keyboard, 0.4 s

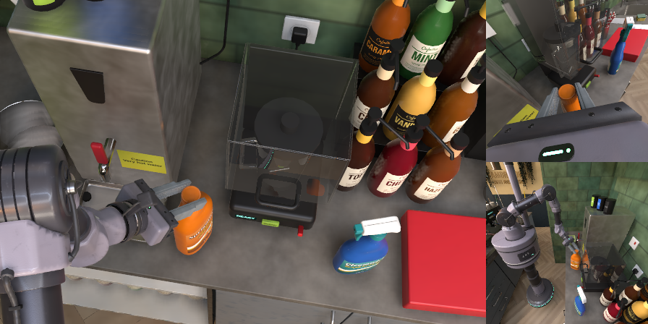R -55 1044 428, 63 58 52, 64 0 -77, 38. Camera 1303, 4 90 43, 100 -4 0

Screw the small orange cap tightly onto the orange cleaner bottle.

> a40 f5 w20 q9 x10
